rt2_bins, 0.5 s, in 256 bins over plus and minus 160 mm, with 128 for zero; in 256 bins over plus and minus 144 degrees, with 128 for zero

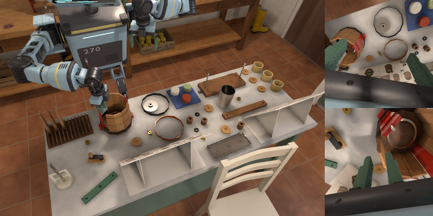R 510 -93 225, 1 0 -100, -85 52 0, 24. L 361 187 430, 0 0 -100, 49 87 0, 110. Base. Camera 1258 -109 1094, -57 26 -78, 39 92 3

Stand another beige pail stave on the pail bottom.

0 79 45 126 128 128 106 199 128 128 128 128 128 128 0 128 128 128
